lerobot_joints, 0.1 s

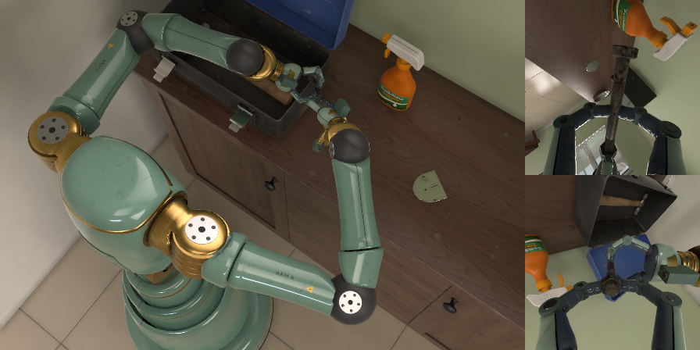R joints 76 78 -52 121 107 -51 -65, 408 -176 276, 52 67 -53, -44 74 51, 12, tips 0 -13 84, 0 11 84. L joints 93 15 -76 99 -114 53 68, 434 -154 247, 38 -72 -58, 78 -9 62, 3, tips 0 9 84, 0 -5 84. Torso joints 333. Camera -65 -473 1337, 25 26 -93, 60 -80 -6
{"right_j1.pos": 75.7, "right_j2.pos": 78.4, "right_j3.pos": -51.7, "right_j4.pos": 121.0, "right_j5.pos": 107.2, "right_j6.pos": -50.7, "right_j7.pos": -65.5, "right_grip.pos": 15, "right_thumb_x.pos": 0.0, "right_thumb_y.pos": -12.5, "right_thumb_z.pos": 83.8, "right_index_x.pos": 0.0, "right_index_y.pos": 10.5, "right_index_z.pos": 84.3, "left_j1.pos": 92.8, "left_j2.pos": 14.7, "left_j3.pos": -76.3, "left_j4.pos": 99.4, "left_j5.pos": -113.7, "left_j6.pos": 52.9, "left_j7.pos": 67.8, "left_grip.pos": 3, "left_thumb_x.pos": 0.0, "left_thumb_y.pos": 8.8, "left_thumb_z.pos": 83.8, "left_index_x.pos": 0.0, "left_index_y.pos": -4.8, "left_index_z.pos": 84.4, "t1.pos": 333.2}

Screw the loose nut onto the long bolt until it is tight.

{"right_j1.pos": 76.3, "right_j2.pos": 78.4, "right_j3.pos": -52.4, "right_j4.pos": 121.0, "right_j5.pos": 107.4, "right_j6.pos": -50.8, "right_j7.pos": -38.8, "right_grip.pos": 0, "right_thumb_x.pos": 0.0, "right_thumb_y.pos": -5.8, "right_thumb_z.pos": 80.5, "right_index_x.pos": 0.0, "right_index_y.pos": 0.5, "right_index_z.pos": 79.0, "left_j1.pos": 92.8, "left_j2.pos": 14.7, "left_j3.pos": -76.2, "left_j4.pos": 99.4, "left_j5.pos": -113.7, "left_j6.pos": 52.9, "left_j7.pos": 67.7, "left_grip.pos": 0, "left_thumb_x.pos": 0.0, "left_thumb_y.pos": -5.1, "left_thumb_z.pos": 72.9, "left_index_x.pos": 0.0, "left_index_y.pos": 16.3, "left_index_z.pos": 63.4, "t1.pos": 333.2}
